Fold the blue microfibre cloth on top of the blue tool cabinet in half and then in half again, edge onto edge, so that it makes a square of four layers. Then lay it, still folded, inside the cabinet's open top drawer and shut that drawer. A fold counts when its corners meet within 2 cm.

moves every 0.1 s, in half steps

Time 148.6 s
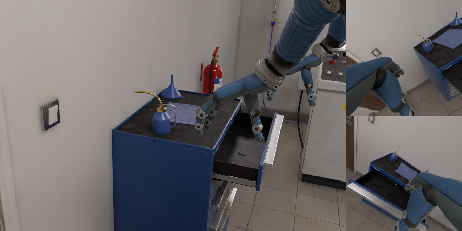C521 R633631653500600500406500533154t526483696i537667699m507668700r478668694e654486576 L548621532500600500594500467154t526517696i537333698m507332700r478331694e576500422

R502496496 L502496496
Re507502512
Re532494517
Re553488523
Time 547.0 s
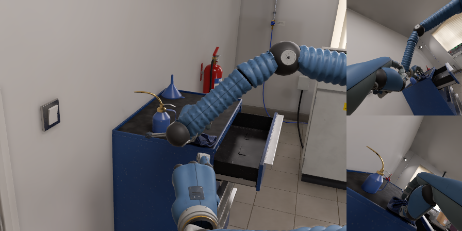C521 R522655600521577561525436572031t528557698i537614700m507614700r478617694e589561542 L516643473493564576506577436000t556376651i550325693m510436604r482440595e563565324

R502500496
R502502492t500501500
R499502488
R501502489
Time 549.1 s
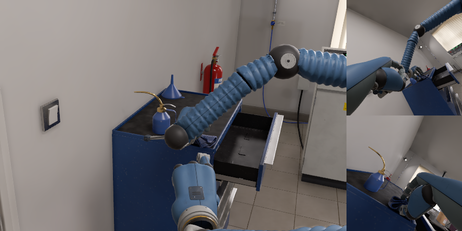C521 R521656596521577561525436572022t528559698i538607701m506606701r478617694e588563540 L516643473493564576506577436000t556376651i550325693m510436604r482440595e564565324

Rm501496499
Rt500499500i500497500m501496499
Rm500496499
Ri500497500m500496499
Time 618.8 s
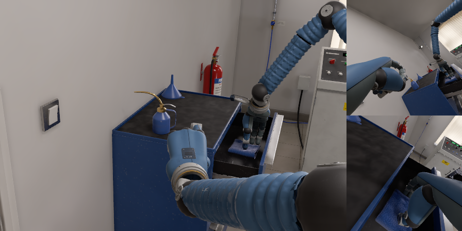C521 R593696668487598487533516593080t525532697i537638699m507638699r478639693e653535623 L512633501493564576506577436000t556376651i550325693m510436604r482440595e552561343

hold
hold
hold
R501496498t501507500
Rt501509500
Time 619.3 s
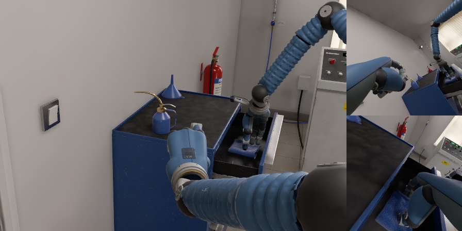C521 R593696668488599488533515593078t525533698i537638699m507638699r478639693e652536622 L512633501493564576506577436000t556376651i550325693m510436604r482440595e552561343

Rt501509499
Rt501509499
Rt501508499
Rt501507500
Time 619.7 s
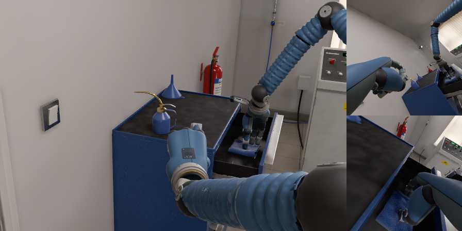C521 R593696668488599488533516593067t527545697i537638699m507638699r478639693e652536622 L512633501493564576506577436000t556376651i550325693m510436604r482440595e552561343

Rt501506500
hold
Rt500501500
hold
hold
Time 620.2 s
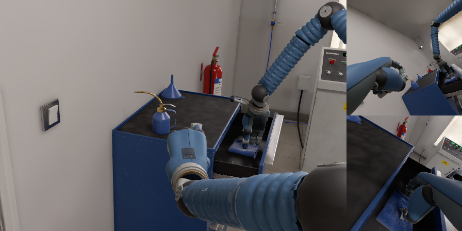C521 R593696668488599488533516593062t527550697i537638699m507638699r478639693e652536622 L512633501493564576506577436000t556376651i550325693m510436604r482440595e552561343

R502498496504500500500
R503500495508498497500
R502502492511498496500
R501500494511500496500
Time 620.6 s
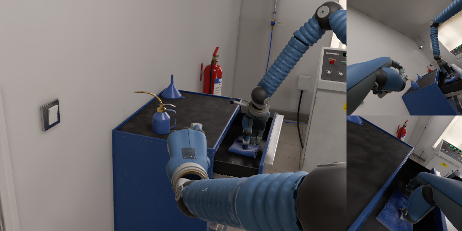C521 R593697668489599492533511594062t527550697i537638699m507638699r478639693e649535621 L512633501493564576506577436000t556376651i550325693m510436604r482440595e552561343

hold
R502498496
hold
hold
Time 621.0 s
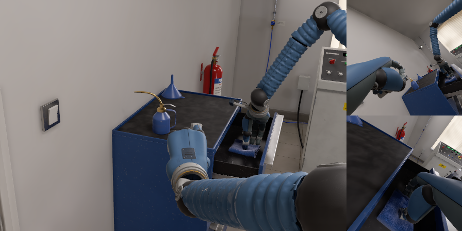C521 R593697668490599494534509594062t527550697i537638699m507638699r478639693e647536619 L512633501493564576506577436000t556376651i550325693m510436604r482440595e552561343

hold
hold
Rt500505500
hold
Rt500506500
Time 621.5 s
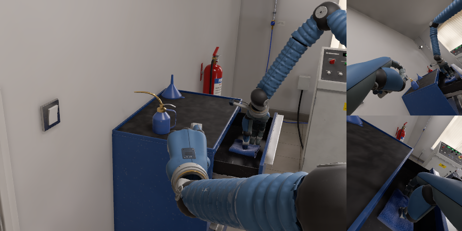C521 R593697668490599494533509594059t528553697i537638699m507638699r478639693e647536619 L512633501493564576506577436000t556376651i550325693m510436604r482440595e552561343

Rt501507499
Rt501507499
Rt501506499
hold
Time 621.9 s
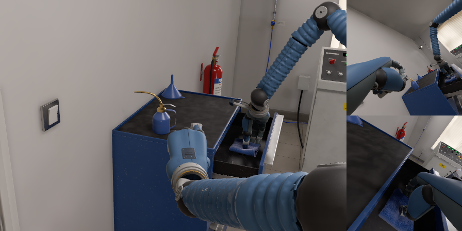C521 R593697668490599494533509594052t529560696i537638699m507638699r478639693e647536619 L512633501493564576506577436000t556376651i550325693m510436604r482440595e552561343

hold
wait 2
R504494502495500502500
R503492504489500504500
R504488506484500506500
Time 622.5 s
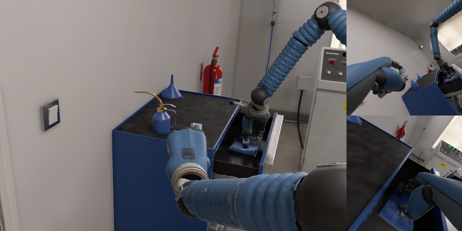C521 R593697668489599491534512593051t529561696i537638699m507638699r478639693e649536621 L512633501493564576506577436000t556376651i550325693m510436604r482440595e552561343

R504486506481498507500
R506484507481500509500
R505484509481500509500
R504486506483500508500
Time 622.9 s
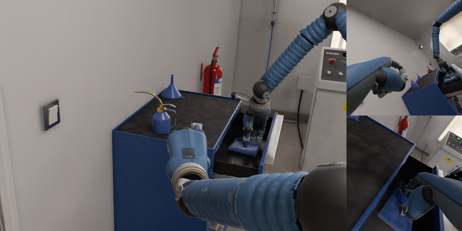C521 R593695669485597480533524591051t529561696i537638699m507638699r478639693e660537626 L512633501493564576506577436000t556376651i550325693m510436604r482440595e552561343

R503488504487500505500e526520519
hold
hold
hold
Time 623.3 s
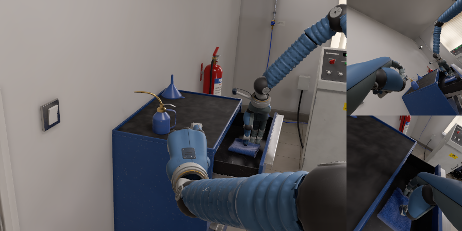C521 R593694669483595474532531590051t529561696i537638699m507638699r478639693e665538629 L512633501493564576506577436000t556376651i550325693m510436604r482440595e552561343

hold
R502496496500500500500t499494500
Rt500494500
Rt499489502
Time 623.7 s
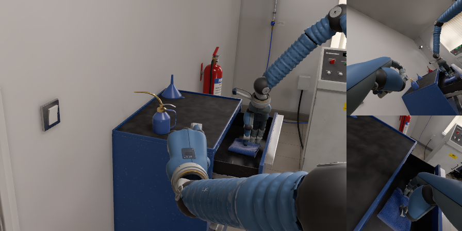C521 R593694669483595474532531590055t528557696i537638699m507638699r478639693e665538629 L512633501493564576506577436000t556376651i550325693m510436604r482440595e552561343

Rt498487503
Rt497487502
Rt497487502
Rt497487501
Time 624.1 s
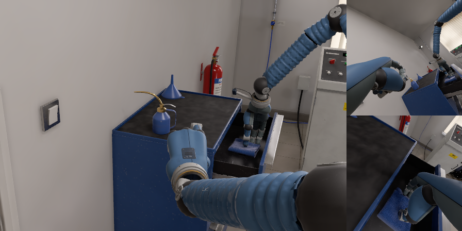C521 R593694669483595474532531590070t526542699i537638699m507638699r478639693e665538629 L512633501493564576506577436000t556376651i550325693m510436604r482440595e552561343

Rt497487501
Rt498487501
Rt498487500
Rt498487500
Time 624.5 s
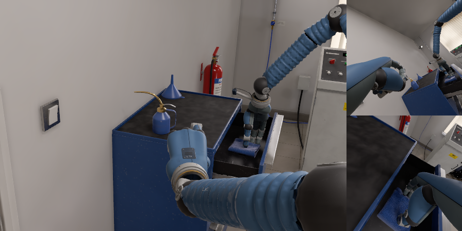C521 R593694669483595474532531590087t523525700i537638699m507638699r478639693e665538629 L512633501493564576506577436000t556376651i550325693m510436604r482440595e552561343

Rt498487499
Rt498489499
Rt499491500
R503494499t499495500
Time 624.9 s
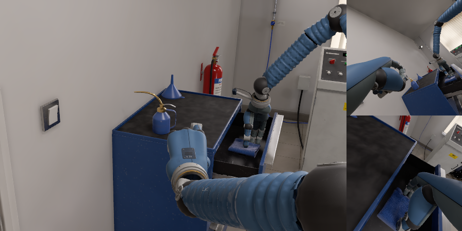C521 R593694669483595474532531590102t520510699i537638699m507638699r478639693e665538629 L512633501493564576506577436000t556376651i550325693m510436604r482440595e552561343

Rt499496500
R504494502t499495500
Rt499495500
R504496502t499495499
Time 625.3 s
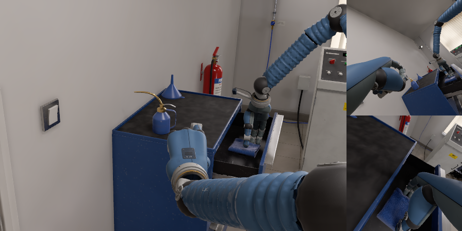C521 R593694670483595474532531590108t519504699i537638699m507638699r478639693e665538629 L512633501493564576506577436000t556376651i550325693m510436604r482440595e552561343

Rt499494499
R503496499502500501500
R503496499504500500500
R502498496507500499500t500497500
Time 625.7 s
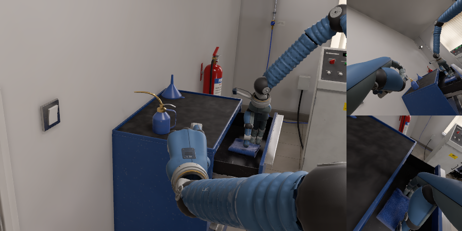C521 R593694670483595474532530590114t518498698i537638699m507638699r478639693e665538629 L512633501493564576506577436000t556376651i550325693m510436604r482440595e552561343

R501500494512500497500t500497500
R500504491516500494500t499496499
R501504489519500493500t499495499
R500504491516500494500t499495499
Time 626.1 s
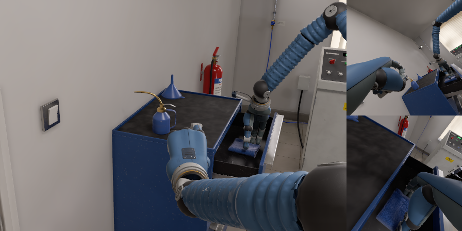C521 R593695670485597482533522592118t518493698i537638699m507638699r478639693e657536625 L512633501493564576506577436000t556376651i550325693m510436604r482440595e552561343

R500502491513500495500
R501500494508500497500t499496499
Rt499495499
hold
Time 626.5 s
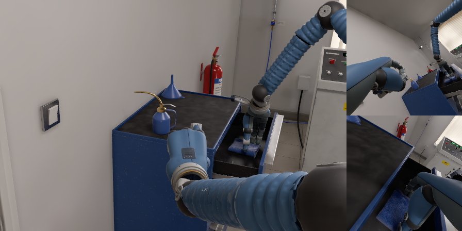C521 R593696669487598488533515593125t517487697i537638699m507638699r478639693e652535622 L512633501493564576506577436000t556376651i550325693m510436604r482440595e552561343

Rt499494498
hold
Rt501499499
Rt501499499
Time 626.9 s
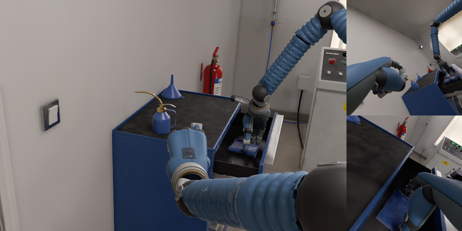C521 R593696669487598488533516593130t516482695i537638699m507638699r478639693e652535622 L512633501493564576506577436000t556376651i550325693m510436604r482440595e552561343

Rt501502500
Rt501507501
Rt502509502
Rt502509502
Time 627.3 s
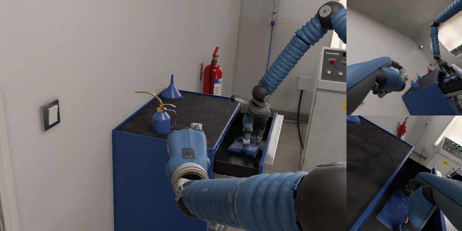C521 R593696669487598488533516593123t518489696i537638699m507638699r478639693e652535622 L512633501493564576506577436000t556376651i550325693m510436604r482440595e552561343

Rt502509501
Rt501509501
hold
hold
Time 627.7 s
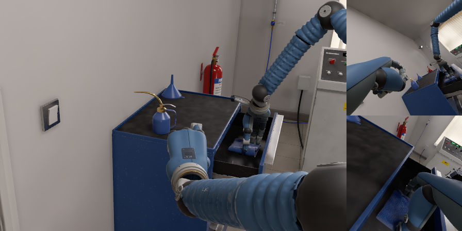C521 R593696669487598488533516593112t520500697i537638699m507638699r478639693e652535622 L512633501493564576506577436000t556376651i550325693m510436604r482440595e552561343

hold
R503492499
R504488502496500500500
R505484504493500501500
R501482507492500503500
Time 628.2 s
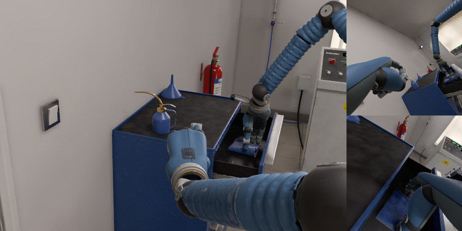C521 R593695670487598486533517593112t519500697i537638699m507638699r478639693e654535623 L512633501493564576506577436000t556376651i550325693m510436604r482440595e552561343

R497486507496502503500
R488488507
R483494508503504499500
R481496507503504499500
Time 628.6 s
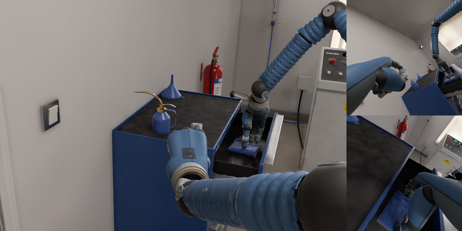C521 R592694672486598484534519592112t519500697i537638699m507638699r478639693e655536624 L512633501493564576506577436000t556376651i550325693m510436604r482440595e552561343

hold
hold
hold
R504496497500500500500t500499500
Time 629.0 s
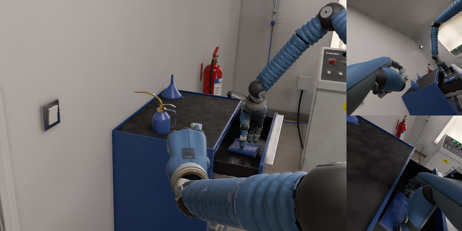C521 R590694672487598485535519592112t519500697i537638699m507638699r478639693e654536623 L512633501493564576506577436000t556376651i550325693m510436604r482440595e552561343

R502496496t499502501
Rt499502501
hold
Rt500500501
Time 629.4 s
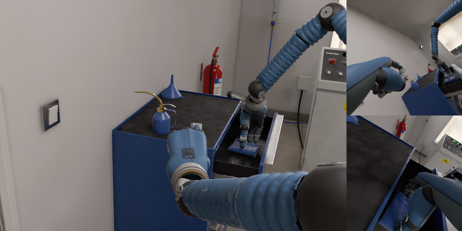C521 R590694672487598485536519592111t519501699i537638699m507638699r478639693e654537623 L512633501493564576506577436000t556376651i550325693m510436604r482440595e552561343

hold
Rt500498500
Rt499495499
Rt499495499
hold
Rt500497500
hold
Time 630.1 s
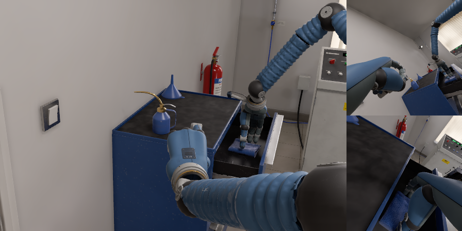C521 R590694672487598485535519592117t518495698i537638699m507638699r478639693e654537623 L512633501493564576506577436000t556376651i550325693m510436604r482440595e552561343

Rt500497499
Rt499495499
R498496499
R496496500502502501500t500498500
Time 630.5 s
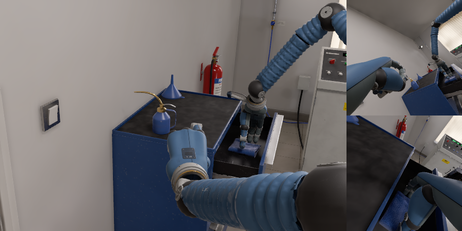C521 R590694672487598485536519592122t517489697i537638699m507638699r478639693e654537623 L512633501493564576506577436000t556376651i550325693m510436604r482440595e552561343

R492496503503502499500t499496499
R490498502504502500500t499495498
R490498502t499495498
R493498501503502499500t500497499
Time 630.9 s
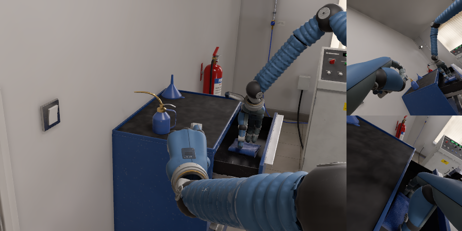C521 R588695673487598487537517591127t516485695i537638699m507638699r478639693e651538623 L512633501493564576506577436000t556376651i550325693m510436604r482440595e552561343

R493496501503502499500t500502501
R493496501503502499500t500502501
R492498503504502500500t500500501
R492498503t500497499
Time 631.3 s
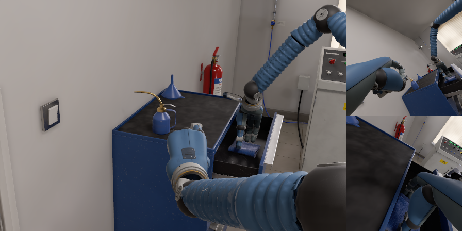C521 R586695674487599489538515591127t516485696i537638699m507638699r478639693e649539622 L512633501493564576506577436000t556376651i550325693m510436604r482440595e552561343

R492498503t499495498
R491496500502502501500t499495498
R492496503503502499500t500499500
R493496501504502500500
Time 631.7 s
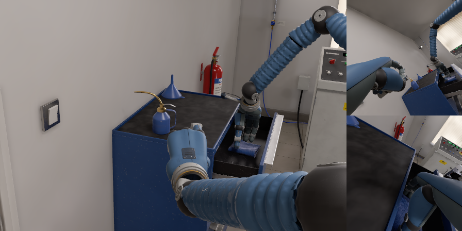C521 R585695675488599490539514591131t516481694i537638699m507638699r478639693e647540621 L512633501493564576506577436000t556376651i550325693m510436604r482440595e552561343

R496496500t500501500
Rt500498499
hold
Rt500502501
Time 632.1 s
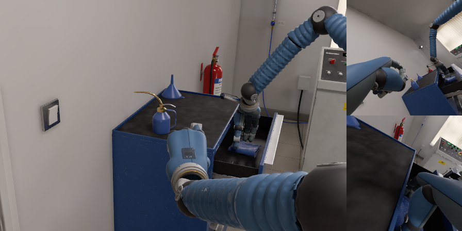C521 R584695675488599491539513591132t516480694i537638699m507638699r478639693e646540621 L512633501493564576506577436000t556376651i550325693m510436604r482440595e552561343

Rt500502501
R501496498
R501498498t500497499
R502502496503500499500
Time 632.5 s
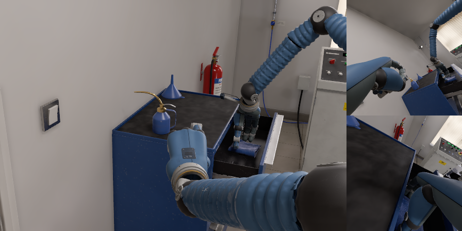C521 R584696675488599491539513591131t516481694i537638699m507638699r478639693e646540621 L512633501493564576506577436000t556376651i550325693m510436604r482440595e552561343

R502504496505502498500
R500504496506502496500
R500504496506500496500
R500504496505500498500
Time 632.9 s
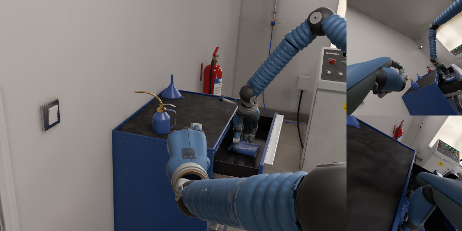C521 R584697675490599494540509591133t516479694i537638699m507638699r478639693e642541619 L512633501493564576506577436000t556376651i550325693m510436604r482440595e552561343

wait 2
Rm500501501
Rm501501501
hold
Rt501504501
Rt501501500m500502500
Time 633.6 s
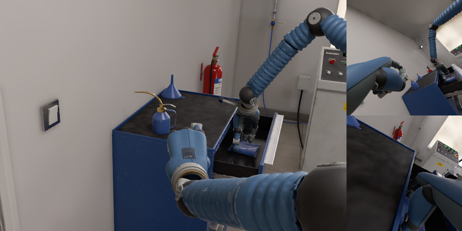C521 R584698675490599496540508591132t516480694i537638699m508637700r478639693e641541618 L512633501493564576506577436000t556376651i550325693m510436604r482440595e552561343

Rt501502501m500503500
Rt502505502m499503500
Rt501505501
Rt501500500m499502500
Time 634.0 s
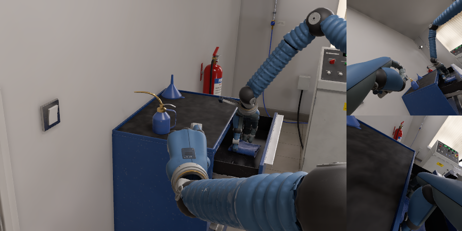C521 R584698675490599496540508591127t517485696i537638699m507639699r478639693e641541618 L512633501493564576506577436000t556376651i550325693m510436604r482440595e552561343

Rt500501500m499501500
R504498497500500500500t501505501
Rt501504500m500499500
Rt501504500m501499500
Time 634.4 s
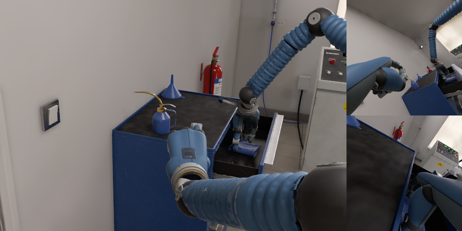C521 R584698675490599496540508591124t518489696i537638699m506639699r478639693e641541618 L512633501493564576506577436000t556376651i550325693m510436604r482440595e552561343

Rt501505501m502498501
Rt501509501m502498501
Rt501509501
Rt501507501
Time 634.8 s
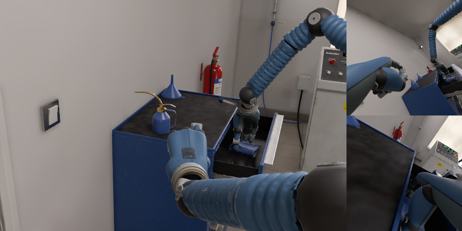C521 R584698675490599496540508591115t519497697i537638699m508637700r478639693e641541618 L512633501493564576506577436000t556376651i550325693m510436604r482440595e552561343

Rt501508500m499500500
Rm498500499
Rt501504500m498501499
R502496496m498501499
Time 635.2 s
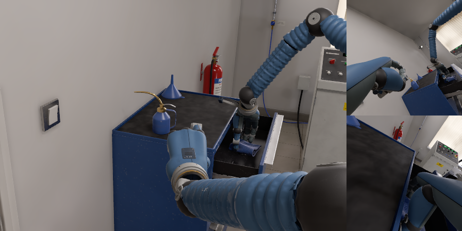C521 R584698675490599496540508591107t520504697i537638699m507638699r478639693e640541618 L512633501493564576506577436000t556376651i550325693m510436604r482440595e552561343

Rm499502500
Rm500501501
Rm501500501
R501492498m502499501
R500486496m502498501
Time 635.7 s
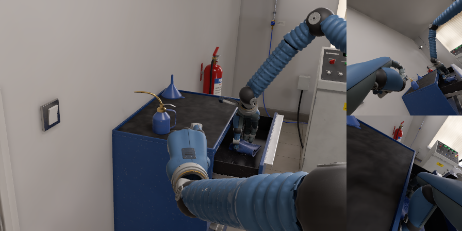C521 R584698675490599496540508591108t521504697i537638699m507638700r478639693e641541618 L512633501493564576506577436000t556376651i550325693m510436604r482440595e552561343

R500478496
R501474494m500499500
R503472495m499501499
R503474495
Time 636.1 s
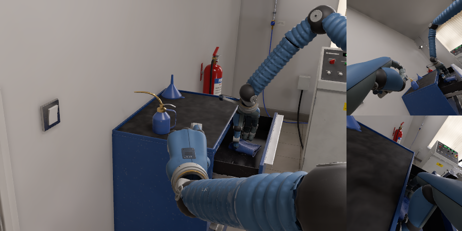C521 R584694675490599495540508591107t521505697i537638699m508637700r478639693e642539618 L512633501493564576506577436000t556376651i550325693m510436604r482440595e552561343

R500474496
R500474496
R501480494
R503486495
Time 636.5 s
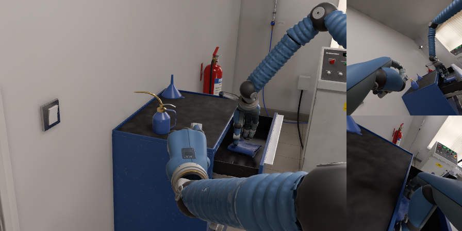C521 R584691674490599496540508591107t521505697i537638699m507638699r478639693e644536618 L512633501493564576506577436000t556376651i550325693m510436604r482440595e552561343

hold
hold
hold
Rt502512501i501494500m500496500r500494500
Rt501510501
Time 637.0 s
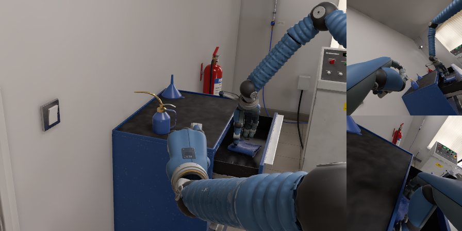C521 R584690674490599495540508591104t521507698i537636699m507637699r478637693e644536618 L512633501493564576506577436000t556376651i550325693m510436604r482440595e552561343

Rt501510501i500494500m500496500r500494500
Rt502510501i500496500m500496500r500495500
Rt502510500i500496500m500496500r500495500
Rt502510500i500496500m500496500r500496500
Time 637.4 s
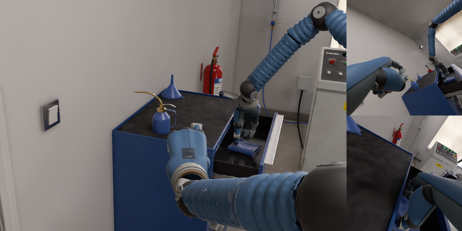C521 R584690674490599495540508591083t523522699i537629699m507631699r478629693e644536618 L512633501493564576506577436000t556376651i550325693m510436604r482440595e552561343

Rt502510500i500496500m500496500r500496500
Rt501509500i500496500m500496500r500496500
Ri500497500m500496500r500496500
Rt501504499i500497500m500496500r500497500
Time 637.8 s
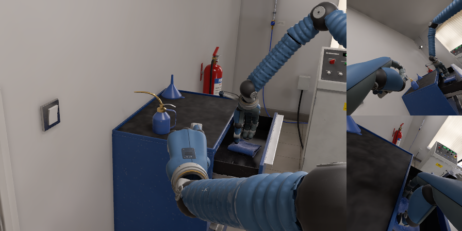C521 R584690674490599495540508591067t525532699i537625699m507626699r478624693e644536618 L512633501493564576506577436000t556376651i550325693m510436604r482440595e552561343

Rt501503499i500497500m500496500
Rt501503499m500497500
hold
R502496496
R502496492
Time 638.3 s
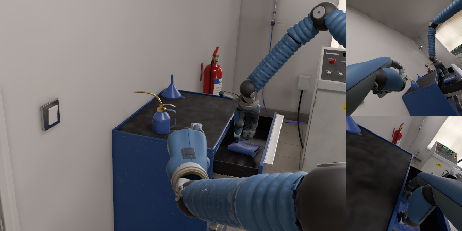C521 R584690674490599495540508591060t526536698i537622699m507622699r478623693e644536618 L512633501493564576506577436000t556376651i550325693m510436604r482440595e552561343

R501496487502502501500
R501496483
R501496483503504499500
R500496485
